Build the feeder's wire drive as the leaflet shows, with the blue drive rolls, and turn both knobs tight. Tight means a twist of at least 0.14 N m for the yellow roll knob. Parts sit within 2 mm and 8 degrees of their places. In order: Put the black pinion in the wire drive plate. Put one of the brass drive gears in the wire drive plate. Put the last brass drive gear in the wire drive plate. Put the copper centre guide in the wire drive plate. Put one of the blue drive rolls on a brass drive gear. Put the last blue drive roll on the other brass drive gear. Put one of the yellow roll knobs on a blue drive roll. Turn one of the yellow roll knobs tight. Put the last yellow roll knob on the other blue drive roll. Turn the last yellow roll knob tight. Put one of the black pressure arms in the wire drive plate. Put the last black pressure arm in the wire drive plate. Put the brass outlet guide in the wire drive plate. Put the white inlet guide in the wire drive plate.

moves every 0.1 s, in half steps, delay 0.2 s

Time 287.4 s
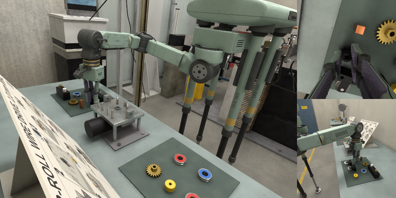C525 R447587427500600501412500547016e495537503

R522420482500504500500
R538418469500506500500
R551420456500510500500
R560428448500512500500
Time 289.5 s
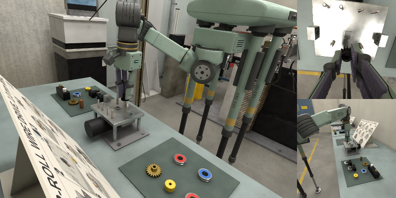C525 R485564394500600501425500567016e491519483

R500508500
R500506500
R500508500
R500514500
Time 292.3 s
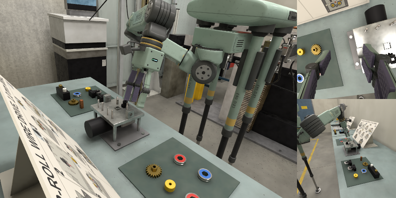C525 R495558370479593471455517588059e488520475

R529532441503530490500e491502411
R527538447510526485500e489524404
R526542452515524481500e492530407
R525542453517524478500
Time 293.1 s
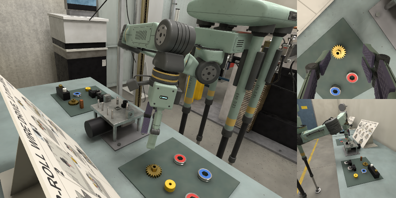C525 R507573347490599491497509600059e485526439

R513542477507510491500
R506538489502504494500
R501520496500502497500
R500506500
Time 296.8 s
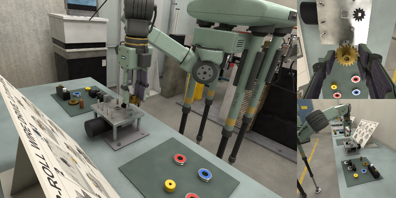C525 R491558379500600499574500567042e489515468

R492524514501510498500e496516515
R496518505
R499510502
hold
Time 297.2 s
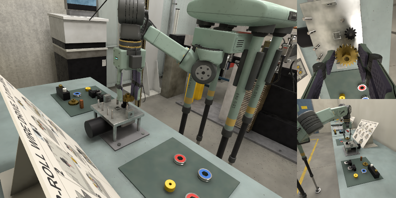C525 R487562386501600500584500554042e490516476

R500500500
hold
hold
hold
R503506500
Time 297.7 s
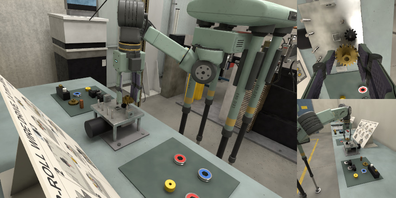C525 R487564387500600500584500554042e489517476

R503512500
R500514500
R500514500
R500512500
R500510500
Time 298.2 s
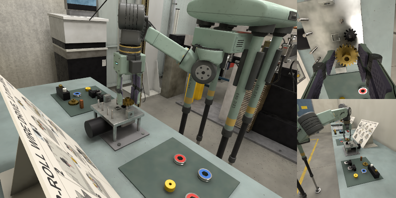C525 R488566386500600500584500554042e489517476

R500510500
R500510500
R500512500
R500512500
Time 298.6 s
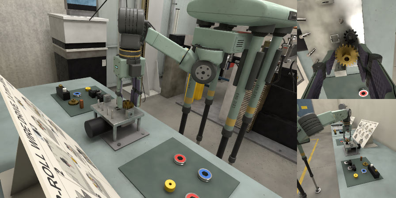C525 R488568386500600500584500554042e489518476

R500512500
R500510500
R500510500
R500510500
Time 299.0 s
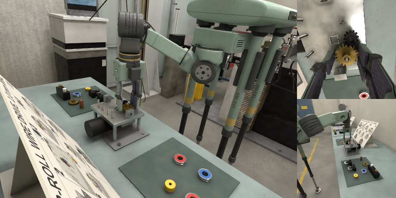C525 R488571386500600500584500554042e488520476

R500506500
hold
hold
R500502500500500500510
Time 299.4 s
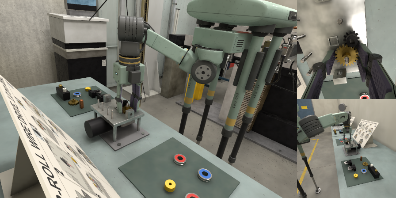C525 R488573386500600500584500554042e488520476

R500500500500500500506
hold
hold
R500488500
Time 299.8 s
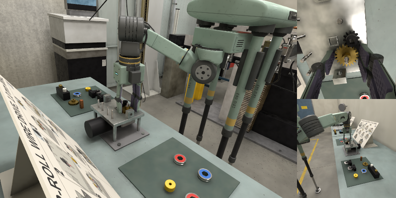C525 R488573386500600500584500554048e488520477

R500466500
R496446502499500502500
R489436507499500504500
R468446521494504513511e516484525
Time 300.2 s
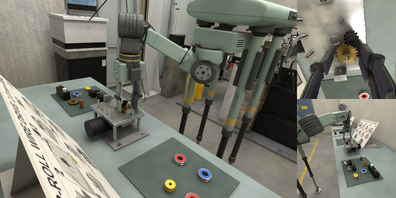C525 R487570386500600500584500554048e489519476

R440470537488506521500
R420488549485506529500
R415496552485508532500
R416498554486508530500
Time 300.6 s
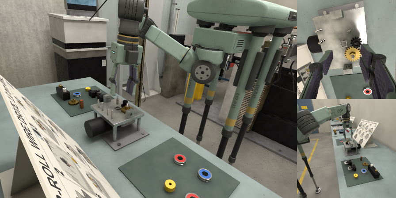C525 R480559391491599495585511552054e492515482

R414500554486508527500
R412508555491508518500
R411516557495508506500
R416524554501508493500
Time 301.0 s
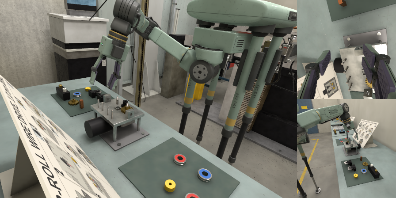C525 R461558403468594486583535544059e498519498

R423534551508508481500e483526492
R431538548511508473500e473524473
R433540546512508469500
R438540543512506469500
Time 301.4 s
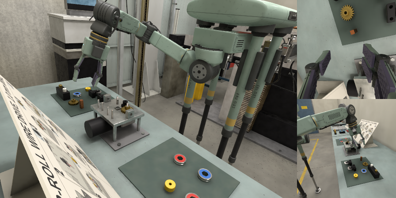C525 R443563415472595488586531540059e498525502

R443544539512506472500
R459544529511504480500
R478542515506502489500
R493530505502502497500
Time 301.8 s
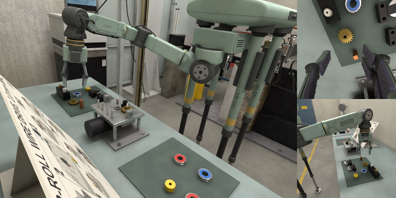C525 R429573425495600497593506537059e491529493

R500512500
hold
R498500499500500500500
hold
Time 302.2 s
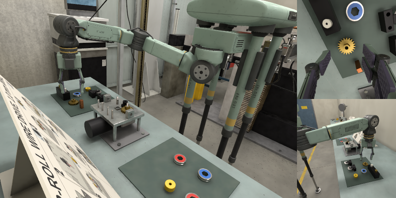C525 R426579427500600500593500536059e489532491

hold
R500520500
R500542500
R500550500
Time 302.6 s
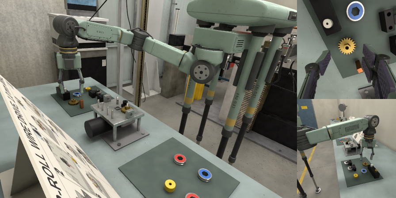C525 R426579427500600500593500536059e489532490

R502546501500500500492
R500536500
R500526500
R500512500
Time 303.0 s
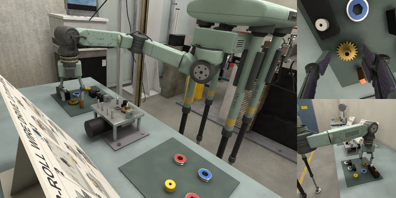C525 R426589427500600500593500535059e489537492

hold
R500500500
R500500500500500500479
hold
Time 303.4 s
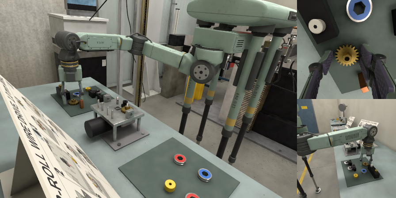C525 R426592427500600500593500535051e488538492

hold
hold
hold
hold
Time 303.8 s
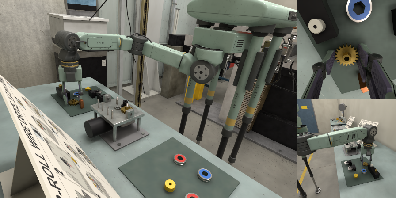C525 R426592427500600500593500535043e488538492

R500492500
R500476500
R500456500
R501442498
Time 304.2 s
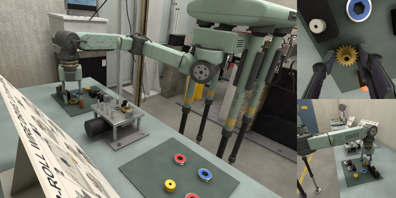C525 R426591427500600500594500535042e488538492

R515434491501496498500
R539436477501488498500
R560438466500482500500
R572442461500480500500e509478505
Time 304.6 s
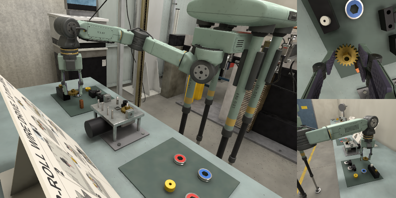C525 R428578426500600500593500538042e489532491

R576446459500478497500e507476498
R576450456500478497500e505476494
R580456454498476499500
R583462454500476500500
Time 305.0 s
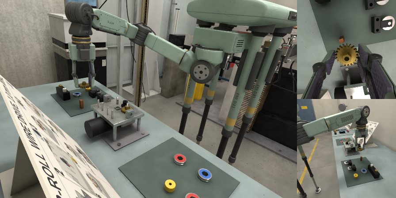C525 R444566417500600500586500552042e491526491

R584472452501474498500
R587484449500474497500
R584496452500476497500
R578506457500478497500
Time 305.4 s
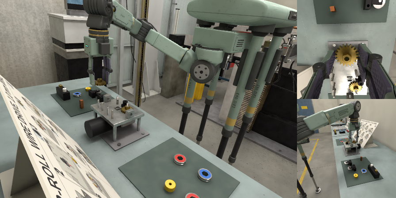C525 R462559407499600500574500567042e492521489

R560514466498482499500
R535522479500488500500
R512522492
R502518497
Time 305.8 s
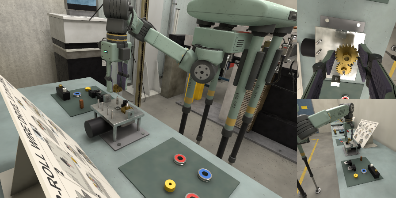C525 R477560398500600500563500577042e491520485

R500508500
hold
R500500500
hold
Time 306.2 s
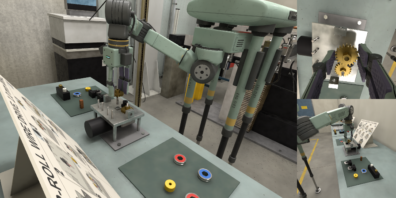C525 R477563398500600500563500578042e490521485

hold
R500506500
R500512500e496514502
R500514500
R500514500
R500512500
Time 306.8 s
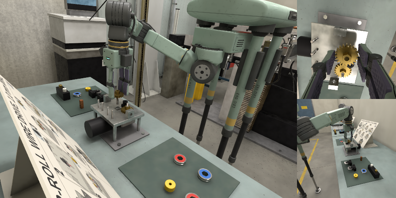C525 R477565398500600500563500578042e490522485

R500512500
R500512500
R500510500
R500510500
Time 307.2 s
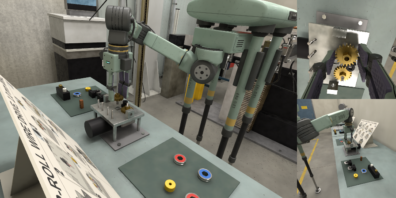C525 R477568398500600500563500578042e489524485

R500512500
R500512500
R500510500
R500510500
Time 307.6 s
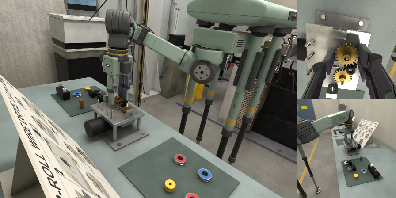C525 R477571397500600500563500578042e489525486

R500512500
hold
R500502500
hold
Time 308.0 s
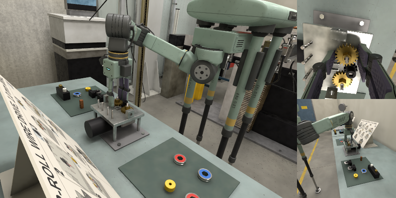C525 R477573397500600500563500578042e489526486

hold
R500502500500500500510
R500502500500500500506
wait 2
R500488500
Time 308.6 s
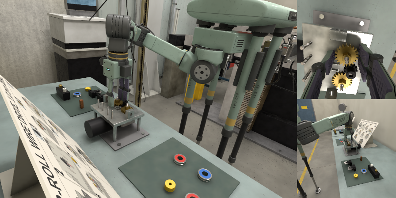C525 R478573398500600500563500578048e489526486

R500464500
R497444500500498500500
R495434503500494503500
R487446507501486508480
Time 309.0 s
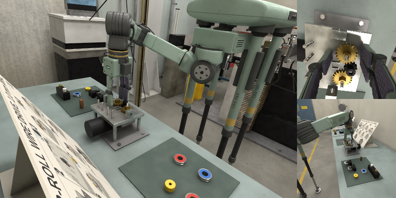C525 R477570397500600500563500578051e489525486

R477468513502476514500
R472490516501470518500
R469498516499468520500
R469498516499468520500
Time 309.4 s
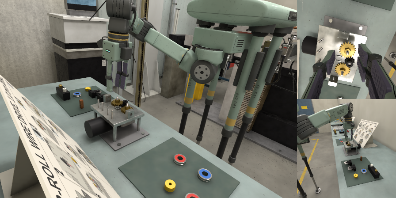C525 R475559399494600500554503584038e491520486

R469498516502468520500
R471498518502468520500e506516528
R469498516501468521500e506520531
R469498516499468520500
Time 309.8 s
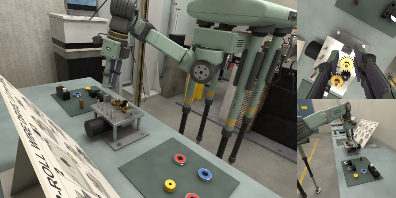C525 R468558403480598497531509595028e493521491

R469498516501468518500
R469500516502468520500
R470502515501468518500
R469504516500466516500
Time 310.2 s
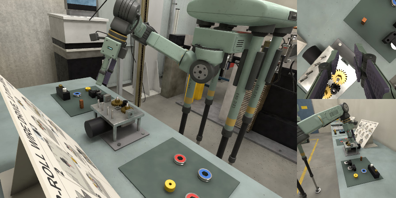C525 R461558407467594491505511599028e495526498

R468508518502466514500
R468516518504466511500
R468522518503464505500
R467526519505464504500
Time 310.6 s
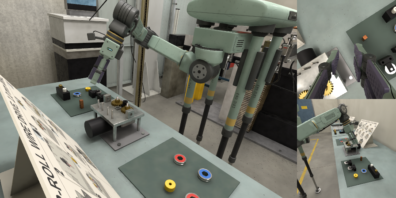C525 R454559410458589482478509597028e497532505

R468530521506464502500
R468530518506464499500
R467530519507464498500
R468532518507464501500
